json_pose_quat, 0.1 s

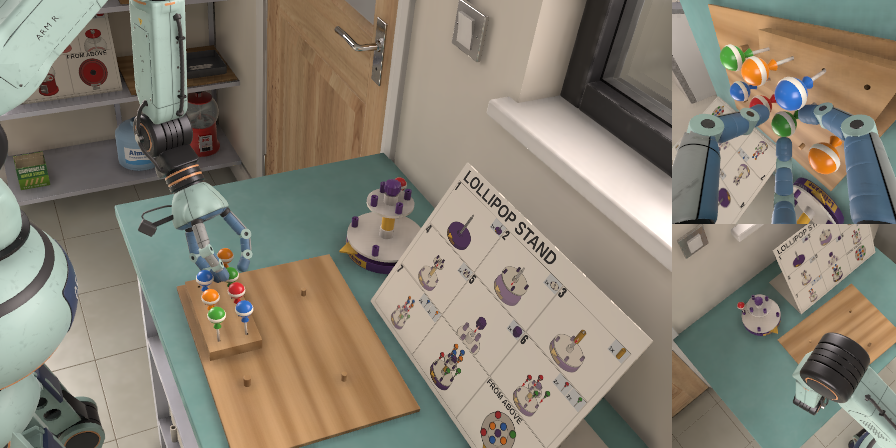R 345 -75 90, 22 -67 -71, 46 71 -53, 35, tips 0 -25 147, 21 12 146, -22 13 146. Base. Camera 114 -968 911, 34 71 -61, 92 -38 6
{"arm": {"position": [0.345, -0.075, 0.090], "rotation": [0.187, 0.185, 0.906, -0.333], "gripper": 0.035, "thumb": [0.000, -0.025, 0.147], "index": [0.021, 0.012, 0.146], "middle": [-0.022, 0.013, 0.146]}, "base": [0.000, 0.000, 0.000]}

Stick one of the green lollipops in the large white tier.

{"arm": {"position": [0.345, -0.077, 0.087], "rotation": [0.187, 0.185, 0.906, -0.332], "gripper": 0.034, "index": [0.021, 0.013, 0.146]}}
